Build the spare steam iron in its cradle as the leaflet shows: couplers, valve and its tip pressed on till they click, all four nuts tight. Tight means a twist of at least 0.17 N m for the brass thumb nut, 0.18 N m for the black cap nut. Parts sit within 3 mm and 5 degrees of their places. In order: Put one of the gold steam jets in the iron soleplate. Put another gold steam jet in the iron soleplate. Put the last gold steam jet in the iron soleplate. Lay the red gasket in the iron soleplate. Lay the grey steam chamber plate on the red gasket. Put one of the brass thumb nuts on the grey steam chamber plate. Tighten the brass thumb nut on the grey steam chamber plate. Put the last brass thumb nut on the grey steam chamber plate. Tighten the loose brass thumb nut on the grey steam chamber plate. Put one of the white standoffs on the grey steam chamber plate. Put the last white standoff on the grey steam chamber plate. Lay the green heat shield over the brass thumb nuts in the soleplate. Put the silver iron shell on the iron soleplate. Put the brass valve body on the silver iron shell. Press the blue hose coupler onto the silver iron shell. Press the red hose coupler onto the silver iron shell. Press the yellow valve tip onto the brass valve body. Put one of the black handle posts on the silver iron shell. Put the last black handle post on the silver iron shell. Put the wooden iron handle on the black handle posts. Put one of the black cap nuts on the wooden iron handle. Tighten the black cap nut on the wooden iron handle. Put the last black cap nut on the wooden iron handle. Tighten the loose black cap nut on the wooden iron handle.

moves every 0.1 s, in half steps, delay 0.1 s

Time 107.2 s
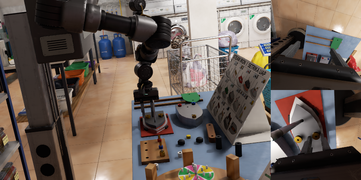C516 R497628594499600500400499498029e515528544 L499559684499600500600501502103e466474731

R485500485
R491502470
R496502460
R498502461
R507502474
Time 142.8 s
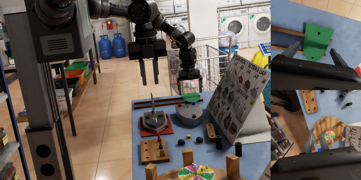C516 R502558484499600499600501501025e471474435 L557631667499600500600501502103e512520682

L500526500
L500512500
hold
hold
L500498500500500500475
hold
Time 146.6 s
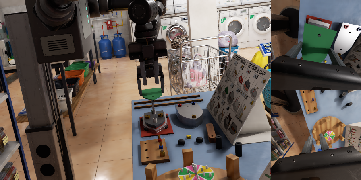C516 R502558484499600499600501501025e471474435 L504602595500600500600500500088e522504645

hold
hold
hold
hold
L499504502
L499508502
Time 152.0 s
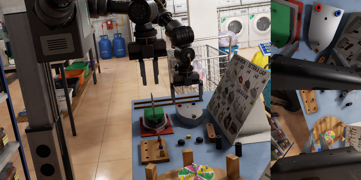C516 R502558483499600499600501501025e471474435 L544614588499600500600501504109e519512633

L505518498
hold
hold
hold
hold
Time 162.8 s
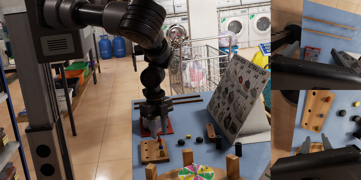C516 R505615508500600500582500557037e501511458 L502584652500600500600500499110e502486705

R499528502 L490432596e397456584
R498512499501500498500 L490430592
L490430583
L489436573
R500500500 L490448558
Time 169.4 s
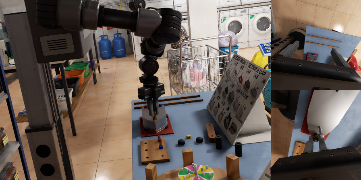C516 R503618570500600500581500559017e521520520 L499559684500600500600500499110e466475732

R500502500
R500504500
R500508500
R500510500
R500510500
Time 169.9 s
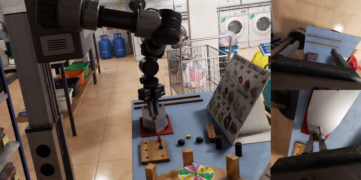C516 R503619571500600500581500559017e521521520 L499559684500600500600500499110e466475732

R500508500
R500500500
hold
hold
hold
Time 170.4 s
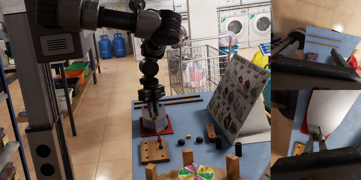C516 R503619570500600500581500559017e521521520 L499559684500600500600500499110e466475732

hold
hold
R500500500500500500514
R500500500500500500509
hold
hold
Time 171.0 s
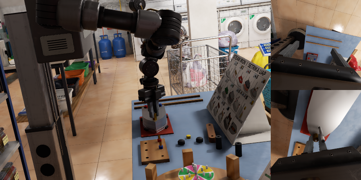C516 R503619570500600500581500559023e521521520 L499559684500600500600500499110e466475732

R498494499
R498480499
R499460493
R500440482
R500434466500502500500
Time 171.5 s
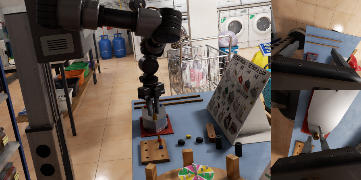C516 R503616570500600500581500559026e521519519 L499559684500600500600500499110e466475732

R501448442500504500500
R502470420500506500508
R506496397500506500500
R508514387499508502500
R508522382499508502500
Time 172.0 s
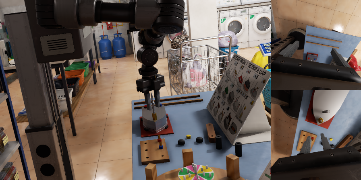C516 R503605555501600500583499556034e522510503 L499559684500600500600500499110e466475732

R507524388500508500500
R506528397500506500500e459508388
R505538412500506500500e461512412
R504550437
R501554464
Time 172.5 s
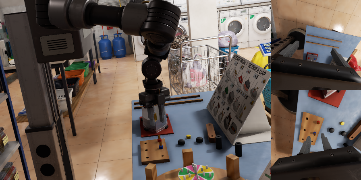C516 R505612529500600500586500551034e513513476 L499559684500600500600500499110e466475732

R503544486
R502530496
hold
R499504502
hold
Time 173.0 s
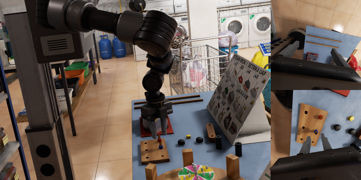C516 R505622524500600500586500551034e509519472 L499559684500600500600500500110e466475732

hold
R501514503
R501528503
R501544503
R499550502
R499544502
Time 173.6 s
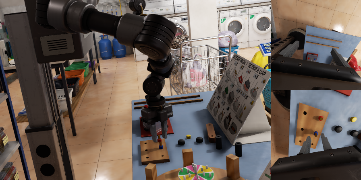C516 R505626524500600500586500551034e509523473 L499559684500600500600500499110e466475732

R500532500
R500516500
hold
hold
R500500500500500500476
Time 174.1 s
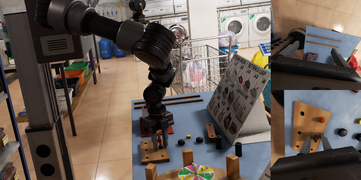C516 R505633525500600500586500551034e508527474 L499559684500600500600500499110e466475732

hold
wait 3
R500500500500500500494
hold
hold
R499484502
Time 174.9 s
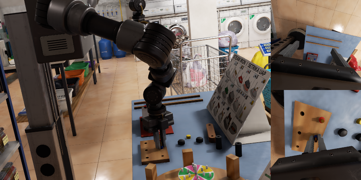C516 R505633525500600500586500551014e508527474 L499559684500600500600500499110e466475732

R498470504
R500456509500504500500
R501452521500506500500
R502448548500514500500
R499450574500522500500
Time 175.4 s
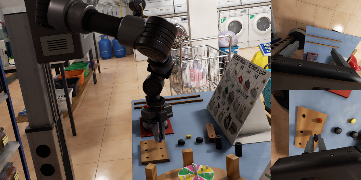C516 R505625527500600500588500548014e509523475 L499559684500600500600500499110e466475732

R499456583500524500500
R500462577500522500500e533480576
R501474555500516500500
R502482535500510500500
hold
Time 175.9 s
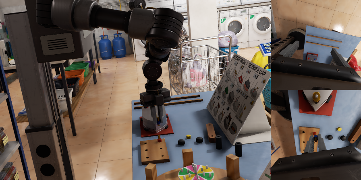C516 R506616544501600500595499532014e517519491 L499559684500600500600500499110e466475732

R500496504
R500500500
hold
hold
B502500505
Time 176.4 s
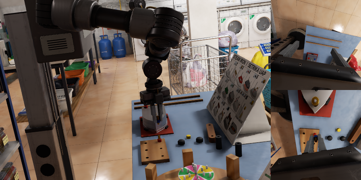C516 R506615546500600500595500531014e518518493 L499559684500600500600500499110e466475732

B508500519
L500500500 B515500538
L503502504 B520501550
B520501552
R502500505 B517501541
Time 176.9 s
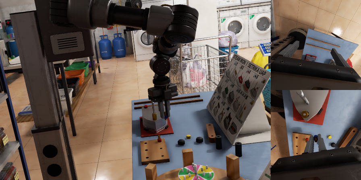C516 R516615557500600501591499542014e531518503 L493559694500600500599500511110e457475737

B510500524
hold
R496498491
hold
L503500499
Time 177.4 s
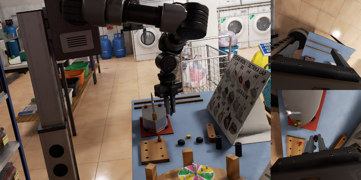C516 R521615564501600500588499547014e542518514 L489559699500600500599500517110e449475740

hold
hold
hold
hold
R496500512500504500500
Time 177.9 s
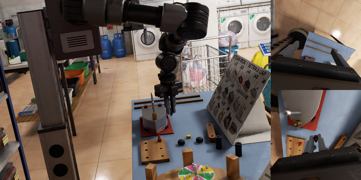C516 R521615564500600500588500547014e542518514 L490559699500600500599500517110e449475740

R493500530500508500500
R489498560500516500500
R482496581500524500500
R478494594500528500500
R476492598500530500500e491494608
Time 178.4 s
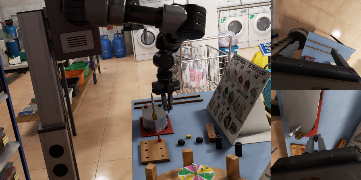C516 R518615576500600500593500536014e542520524 L490559699500600500599500517110e449475740

R478494602500532500500e487480615
R481496601500530500500
R480496598500530500500
R479496593501528498500
R483498575501522498500
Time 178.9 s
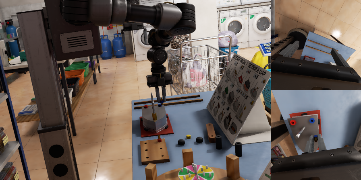C516 R513613601500600500599500510014e538518550 L490559699500600500599500517110e449475740

R489502555500516500500
R495510531
R497514514500504500500
R500512504
hold
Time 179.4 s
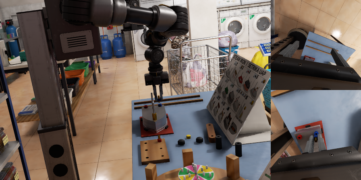C516 R511615611500600499600500500014e533521561 L490559699500600500599500517110e449475740

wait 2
R500502500
R500506500
R500508500
R499508502
hold
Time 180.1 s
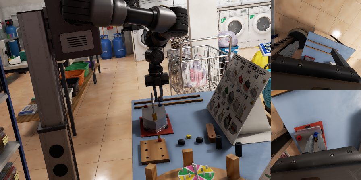C516 R512617611500600499600500500014e533522561 L490559699500600500599500517110e449475740

R500502500
R500502500
R501504498
R500504500
R500504500
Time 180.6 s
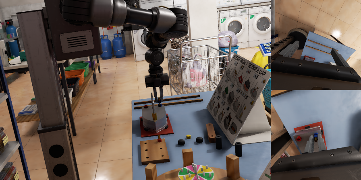C516 R512617611500600500600500500014e533522562 L490559699500600500599500517110e449475740

R498506499
R500508500
R500510500
R500510500
R498508499
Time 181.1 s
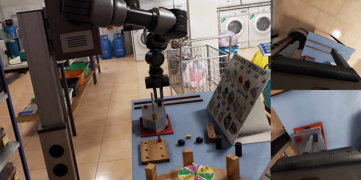C516 R512619612500600499600500500014e532523562 L490559699500600500599500517110e449475740

R498506499
R500500500
hold
hold
hold
hold
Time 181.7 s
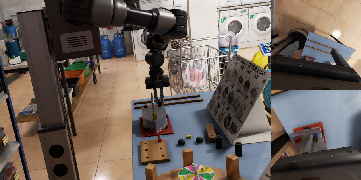C516 R512620611500600500600500500015e532524562 L490559699500600500599500517110e449475740

hold
R500500500500500500515
R498500499500500500508
hold
hold
hold
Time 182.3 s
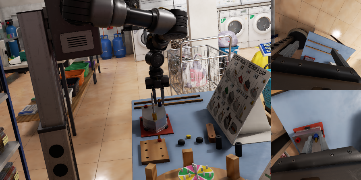C516 R512620611500600500600500500022e532524562 L490559699500600500599500517110e449475740

hold
R500498500
R500486500
R500470500
R504446493
R506428485e523428491
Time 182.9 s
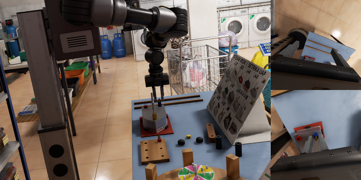C516 R512616611500600500600500500023e533522561 L490559699500600500599500517110e449475740

R515430463500496500500e530420473
R524446441500494500511e533436450
R533470416500492500500e535466421
R538488402500490500500e533484402
R532500392499488502500
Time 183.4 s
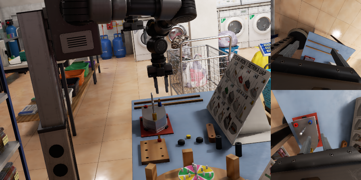C516 R517603598501600500600499505034e540508552 L490559699500600500599500517110e449475740

R523508388499488502500
R508510387500488500500
R492512385500490500500
R478516391500490500500
R467522395499490502500
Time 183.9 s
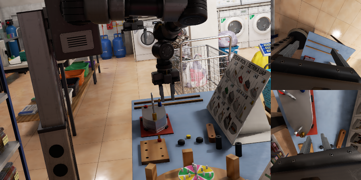C516 R519605571501600501599499514034e544508525 L490559699500600500599500517110e449475740

R458524399499488502500
R454524399500488500500e486522418
R454526406500490500500
R458530417500492500500
R469542439499494502500
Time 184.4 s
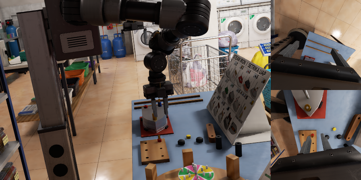C516 R509611547500600501597500523034e541513503 L490559699500600500599500517110e449475740

R481556458500496500500
R492550480
R496536491
R500518500
hold
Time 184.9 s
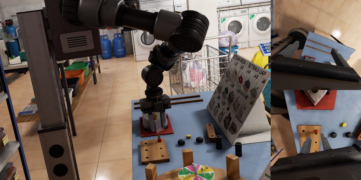C516 R505621539500600501597500526034e536523493 L490559699500600500599500517110e449475740

hold
hold
R500514500
R500530500
R500544500
R500548500
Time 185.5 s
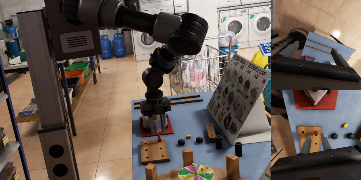C516 R505625539500600501597500526034e535526492 L490559699500600500599500517110e449475740

R498542499
R498530499500500500500
hold
R500506500
hold
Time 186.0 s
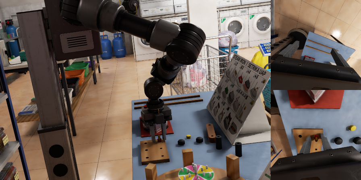C516 R505633539500600500597500526034e532532492 L490559699500600500599500517110e449475740

R500500500500500500476
hold
hold
hold
hold
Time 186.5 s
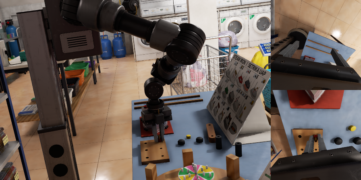C516 R505633539500600500597500526014e532532491 L490559699500600500599500517110e449475740

R498500499500500500494
R498500499500500500504
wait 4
R496486498
R496468500
R493452510e521466525
R491442525499502502500
R492434550500506500500
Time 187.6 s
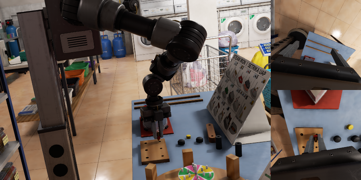C516 R504628540500600501597500526014e534529493 L490559699500600500599500517110e449475740

R490426571500508500500
R488422584500510500500
R485420585497510501500
R483420588497510501500
R483422593500510500500e509412638
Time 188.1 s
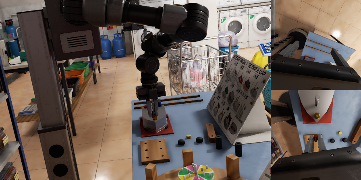C516 R502610556500600501598500519014e542518517 L490559699500600500599500517110e449475740

R485434598500512500500e497406636
R487446606500512500500e488420622
R485458614499512502500
R483470618500510500500
R483482618500510500500
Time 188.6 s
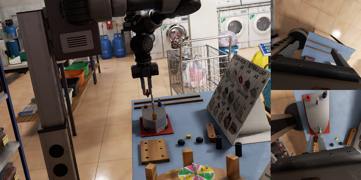C516 R498595581500600500600500510014e542499548 L490559699500600500599500517110e449475740

R484494616502510501500
R486508604502510501500
R489524582503508499500
R493552553
R497576528
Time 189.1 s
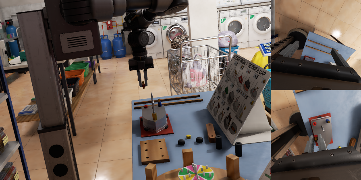C516 R495595608500600500600500501015e533500568 L490559699500600500599500517110e449475740

R500588509
R500584500
R499564497
R498544499
R500520500
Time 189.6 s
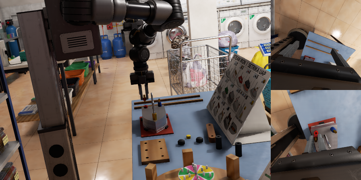C516 R494613611500600500600500501015e530515571 L490559699500600500599500517110e449475740

hold
R500500500500502500500
hold
hold
R498502499500500500490
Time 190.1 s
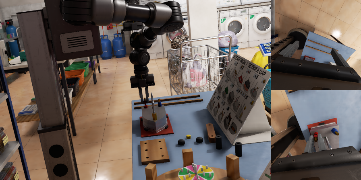C516 R495616611500600500600500500015e529517571 L490559699500600500599500517110e449475740

R498506499
R499508497
R501506498
R503504499
hold
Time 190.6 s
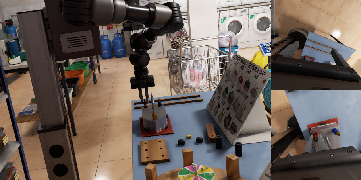C516 R494617611500600500600500500014e529518571 L490559699500600500599500517110e449475740

R500502500e500510496
R500502500e499516493
R500504500e501518489
Re498522490
R498506499
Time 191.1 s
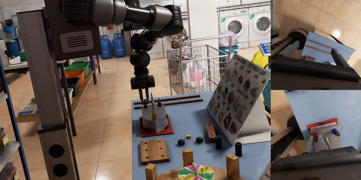C516 R495618611500600500600500500014e529520570 L490559699500600500599500517110e449475740

R500508500
R500510500
R500510500
R500508500
R500508500
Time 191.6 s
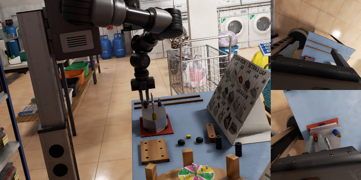C516 R495620611500600500600500500014e529523569 L490559699500600500599500517110e449475740

R500500500
hold
hold
hold
hold
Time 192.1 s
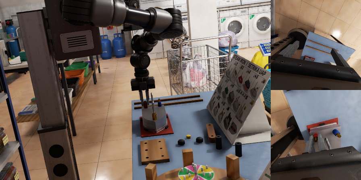C516 R495619611500600500600500500014e529523569 L490559699500600500599500517110e449475740

hold
R498500499500500500515
R498500499500500500509
hold
R500500500
R501490498
